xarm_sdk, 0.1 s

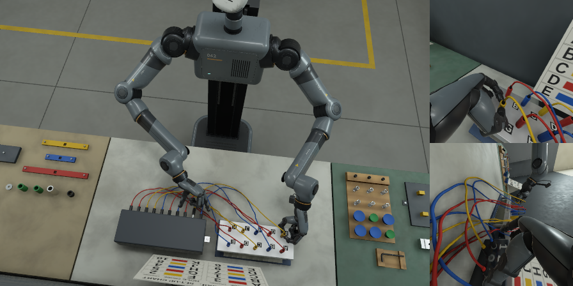R 632 -70 74, 72 4 -69, 9 98 15, 71, tips 17 -13 122, 29 105 124, 6 44 75, -13 40 67. L 707 293 115, 40 -59 -70, -73 -66 14, 2, tips 17 -32 108, 25 -56 109, 6 -45 64, -14 -43 57. Base. Camera 965 22 1394, -44 -3 -90, -12 99 3
right.set_servo_cartesian([632.1, -69.6, 73.6, 167.9, 44.7, 165.9])
right.set_gripper_position(632)
right.move_thumb(17.1, -13.1, 121.8)
right.move_index(29.0, 105.5, 123.7)
right.move_middle(5.6, 44.1, 74.8)
right.move_ring(-13.1, 40.0, 66.8)
left.set_servo_cartesian([706.8, 293.1, 115.3, 168.5, -44.1, -39.9])
left.set_gripper_position(20)
left.move_thumb(17.0, -31.8, 107.6)
left.move_index(24.8, -56.2, 109.0)
left.move_middle(5.6, -44.8, 64.4)
left.move_ring(-13.6, -43.1, 56.7)
base.move(0.0, 0.0, 0.0)

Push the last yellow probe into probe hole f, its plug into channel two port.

right.set_servo_cartesian([632.3, -69.5, 73.4, 167.9, 44.7, 165.9])
right.set_gripper_position(615)
right.move_thumb(17.2, -9.9, 122.9)
right.move_index(29.0, 101.9, 124.7)
right.move_middle(5.6, 43.8, 74.3)
right.move_ring(-13.1, 40.0, 66.9)
left.set_servo_cartesian([707.3, 293.5, 113.9, 168.5, -44.1, -39.8])
left.set_gripper_position(0)
left.move_thumb(18.6, -37.7, 105.4)
left.move_index(24.3, -50.7, 105.9)
left.move_middle(5.6, -44.6, 63.7)
left.move_ring(-13.5, -43.1, 56.7)
